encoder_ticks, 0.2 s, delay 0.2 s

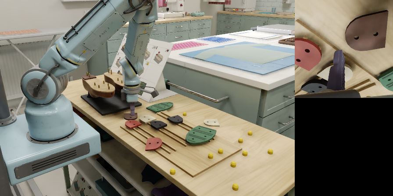R joints 39 44 48 142 -90 36 -79, 380 -3 800, 0 0 -100, 53 85 0, 65. Torso joints 480. Base. Camera -160 -842 1258, 55 75 -37, 80 -59 -1
2490,2546,2589,3661,1026,2457,1153,65,480,0,0,2048

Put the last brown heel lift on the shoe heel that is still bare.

2457,2571,2561,3672,948,2452,1236,65,480,0,0,2048
